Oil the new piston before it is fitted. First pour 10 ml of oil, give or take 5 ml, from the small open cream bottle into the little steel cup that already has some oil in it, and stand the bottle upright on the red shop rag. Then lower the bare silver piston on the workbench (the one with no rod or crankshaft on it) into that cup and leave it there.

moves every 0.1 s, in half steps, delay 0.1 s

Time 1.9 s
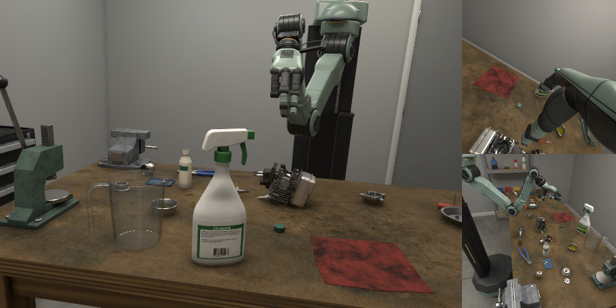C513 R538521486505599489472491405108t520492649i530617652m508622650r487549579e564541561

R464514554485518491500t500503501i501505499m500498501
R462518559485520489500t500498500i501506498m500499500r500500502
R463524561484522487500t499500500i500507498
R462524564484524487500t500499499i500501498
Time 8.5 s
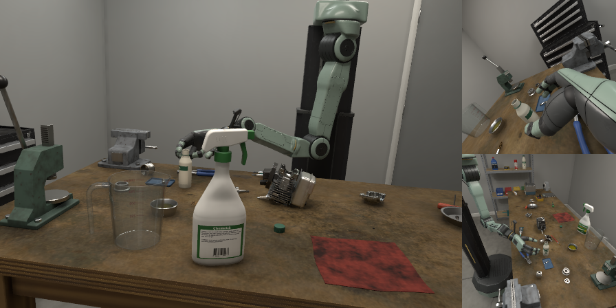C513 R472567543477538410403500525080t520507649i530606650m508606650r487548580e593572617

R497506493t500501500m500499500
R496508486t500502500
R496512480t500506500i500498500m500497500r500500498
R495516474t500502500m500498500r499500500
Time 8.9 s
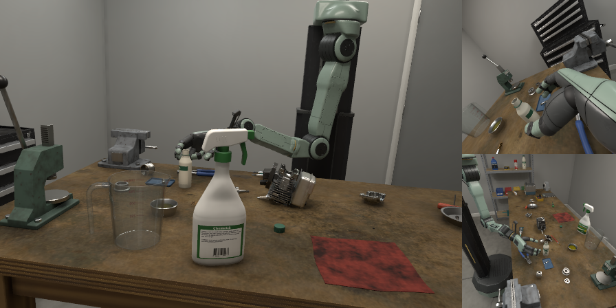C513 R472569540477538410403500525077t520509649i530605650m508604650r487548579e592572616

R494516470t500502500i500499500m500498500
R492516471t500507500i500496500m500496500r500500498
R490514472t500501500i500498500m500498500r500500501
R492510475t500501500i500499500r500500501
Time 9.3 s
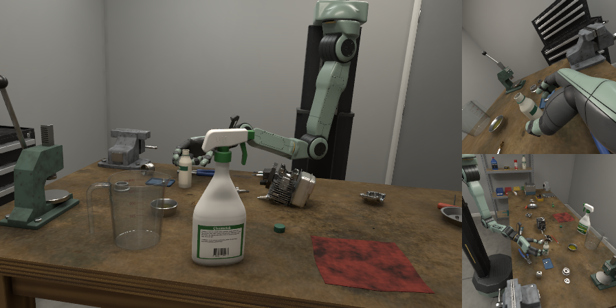C513 R470573534477538410403500525068t520514649i530602650m508601650r486548578e589571614

R494510476t500504500i500497500m500496500r500500499
R496508480t500499500i500498500m500499500r501500500
R496506484t499500500i500499500m500499500
R495502489t500499500m500499500r500500501
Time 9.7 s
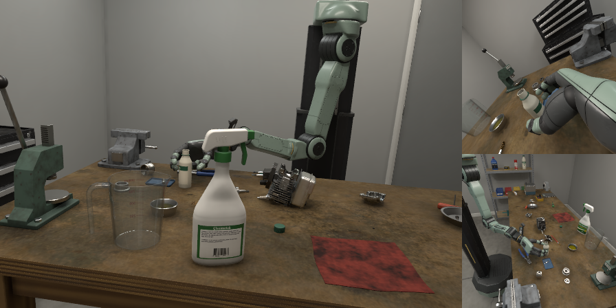C513 R469575529477538410403500525066t520514649i530600650m508599650r487548579e588571613

R497502493i500498500m500499500
hold
hold
Rt500501500m500498500
Rt500504500i501496500m500496500
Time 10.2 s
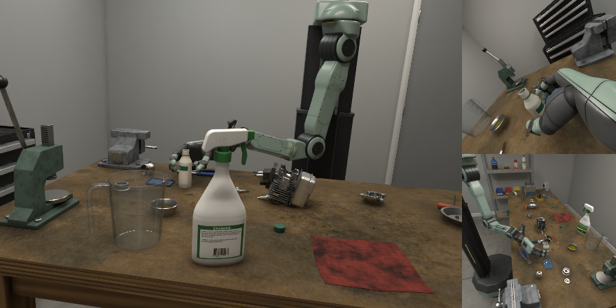C513 R468575528477538410403500525065t520514649i530598650m508598650r487548579e587570612

Rt500503500i500499500m500498500
Rt500508499i500496499m500497499r500500498
Rt500501500i500498500m500497500r500500501
Rt500503500i500495500m500496500r500500501
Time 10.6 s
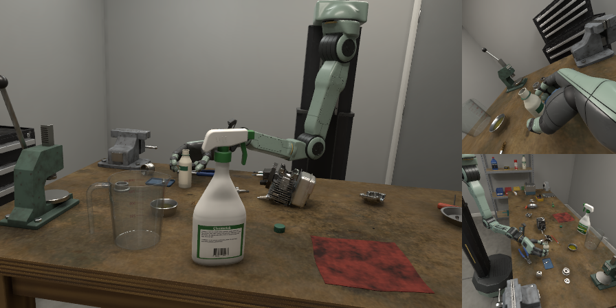C513 R468575528477538410403500525056t520520648i530595650m508595650r487548578e587570612

Rt500502500i500498500m500498500r500500501
Rt500501500i500499500
Rt500503500i500497500m500497500
Rt500504500i500495500m500495500
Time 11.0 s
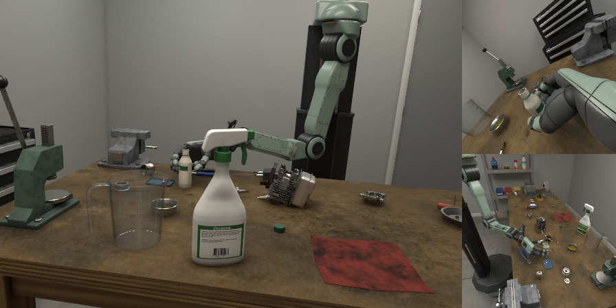C513 R468575528477538410403500525051t520521649i531592650m508591650r487548580e587570612

hold
Rt500501500i500499500m500499500
Rt500505500i500498500m500498500r500500499
Rt499500500i500499500m500499500r500500501
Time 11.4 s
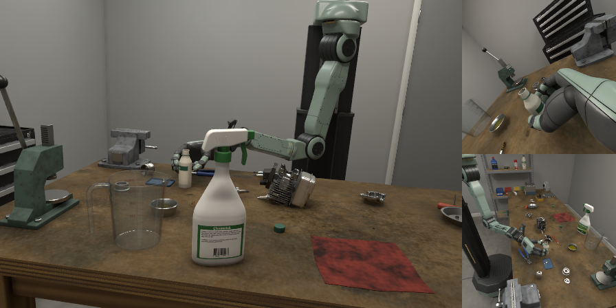C513 R468575528477538410403500525044t520525649i531588650m508587650r487548579e587570612

Rt500501500r500500501
Ri500499500r500500501
Rt500501500m500499500
Rt500505500i500495500m500496500
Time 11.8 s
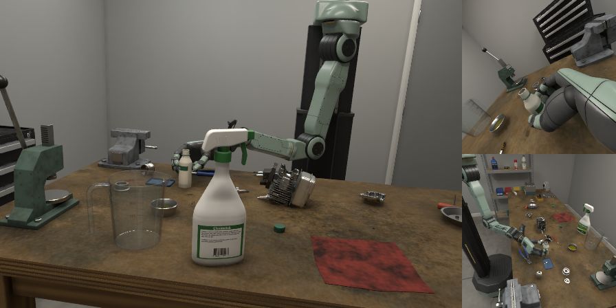C513 R468575528477538410403500525042t520526649i531587650m508586650r487548580e587570612

Rm500496500
Rt500505500i500495500m500496500
Rt500502500i500499500m500499500r500500499
Rt500508498i500497499m500497499r500500497
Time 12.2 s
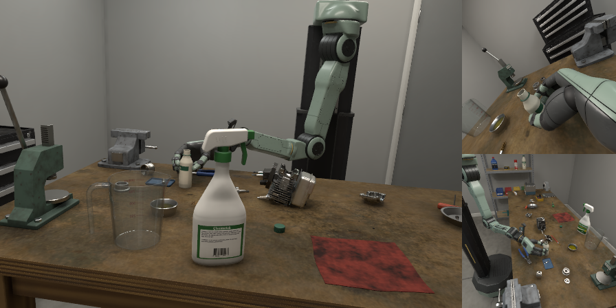C513 R468575528477538410403500525036t520528649i531583650m508583650r487548580e587570612

Rt501514496i499494498m500495498r500500496
Rt501515496i499493498m500494498
Rt501515497i499492499m500493498r500500496
Ri499492498
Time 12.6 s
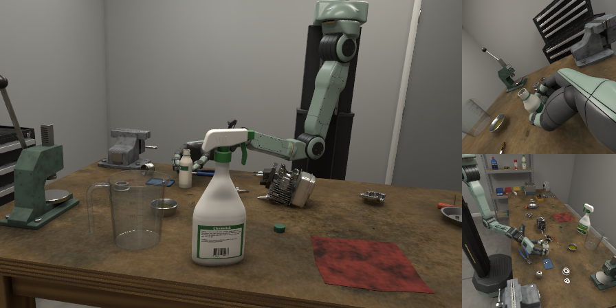C513 R468575528477538410403500525034t520530648i531583650m508583650r487548576e587570612

Rr500500497
Rr500501497
hold
Rr500501497
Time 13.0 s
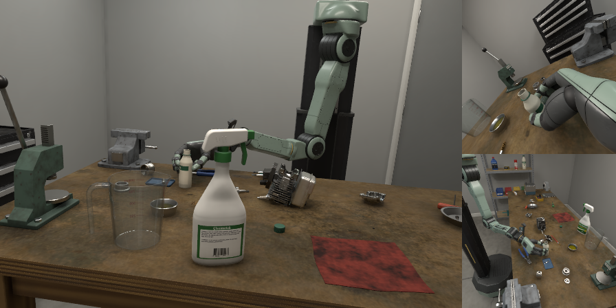C513 R468575528477538410403500525034t519530649i530583650m508583650r487549572e587570612

hold
Rr500501497
R500498500
R501494497
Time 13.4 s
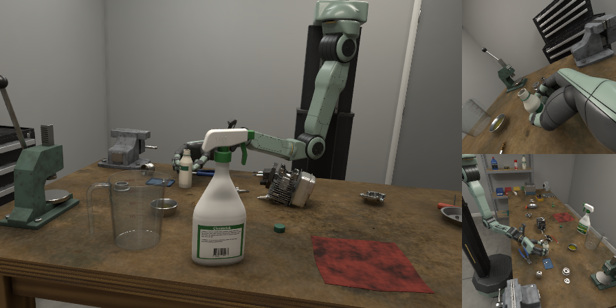C513 R468575528477538410403500525034t519530649i530583650m508583650r487550568e587570612

R501490497r500502499
R498488496
R498488496501500502500
R498486496503498501500
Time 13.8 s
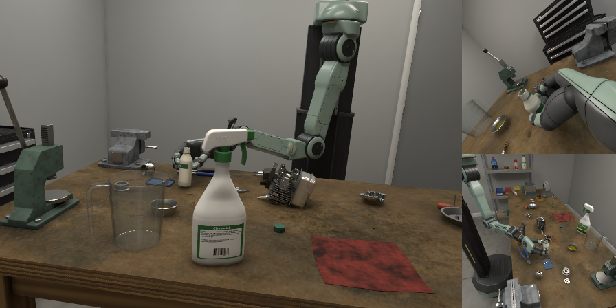C513 R468573527477538410403500525034t519530649i530583650m508583650r487552567e586570611

R495482493505496502500
R492480490508496503500
R492482486510494502500
R491482484512492504500
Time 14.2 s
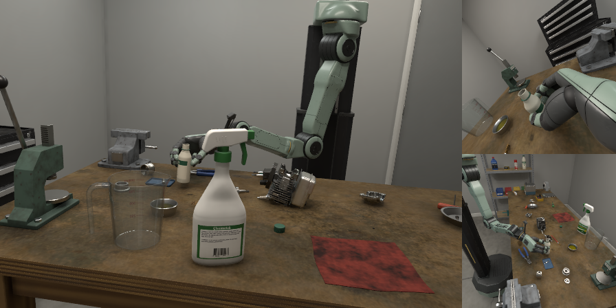C513 R467569525479543412402497521034t519530649i530583650m508583650r487552567e583569609

R489482479513492505500
R487482473515492505500
R485486469517490504500
R483488466518488506500
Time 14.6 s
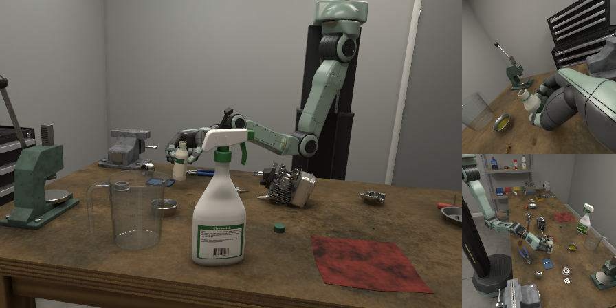C513 R464566520484552416401491514034t519530649i530583650m508583650r487552567e576567605

R484490461519488505500
R482490458520488507500
R483492455520488507500
R484494452520488507500
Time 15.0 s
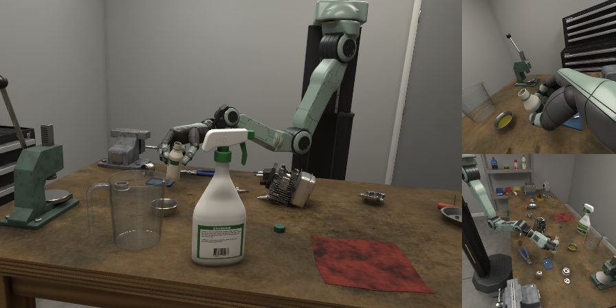C513 R460565511489563423401485502034t519530649i530583650m508583650r487552567e567562598

R482498451520488507500
R481502454522488506500
R481504456522488506500
R481506456520488507500t503515497m500493498
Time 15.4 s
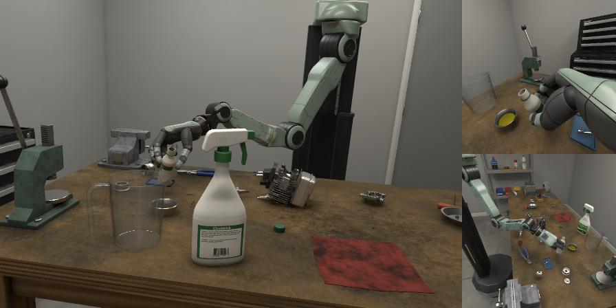C513 R457565502492573432402482492034t519530649i530583650m508583650r487552567e560557592

R483510455518488508500
R485510454518488506500
R489510459518490506500
R492508466516492506500
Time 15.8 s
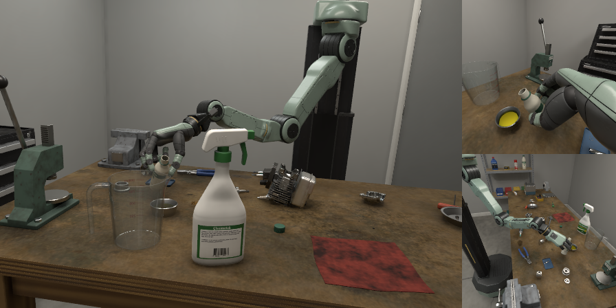C513 R453569491495583444405479478034t521530649i530583650m508582650r487552567e552547582

R497508471513492505500
R496506476512494504500
R498506479510494504500
R499504483508494503500t500515497i500493499
